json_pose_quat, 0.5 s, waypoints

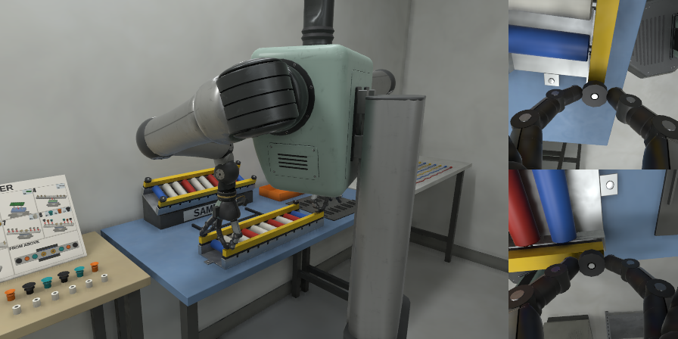R 199 -631 85, 0 0 -100, -37 -93 0, 23, tips 0 -23 144, 23 100 132, 0 18 147, -23 102 129. L 371 -161 88, 0 0 -100, -95 30 0, 23, tips 0 23 145, 23 -103 129, 0 -18 146, -23 -102 129. Base. Camera -172 729 579, 44 -87 -23, -89 -45 0
{"right": {"position": [0.199, -0.631, 0.085], "rotation": [0.000, -0.982, 0.188, 0.003], "gripper": 0.023, "thumb": [0.000, -0.023, 0.144], "index": [0.023, 0.100, 0.132], "middle": [0.000, 0.018, 0.147], "ring": [-0.023, 0.102, 0.129]}, "left": {"position": [0.371, -0.161, 0.088], "rotation": [0.002, -0.592, 0.806, 0.000], "gripper": 0.023, "thumb": [0.000, 0.023, 0.145], "index": [0.023, -0.103, 0.129], "middle": [0.000, -0.018, 0.146], "ring": [-0.023, -0.102, 0.129]}, "base": [0.000, 0.000, 0.000]}

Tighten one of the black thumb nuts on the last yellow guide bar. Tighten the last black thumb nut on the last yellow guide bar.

{"right": {"rotation": [-0.001, -0.836, 0.548, 0.001], "gripper": 0.006, "thumb": [0.000, -0.009, 0.140], "index": [0.023, 0.090, 0.139], "middle": [0.000, -0.002, 0.138], "ring": [-0.023, 0.091, 0.138]}, "left": {"position": [0.371, -0.160, 0.087], "rotation": [0.002, -0.236, 0.972, 0.000], "gripper": 0.006, "thumb": [0.000, 0.008, 0.140], "index": [0.023, -0.091, 0.139], "middle": [0.000, 0.001, 0.138], "ring": [-0.023, -0.090, 0.139]}}
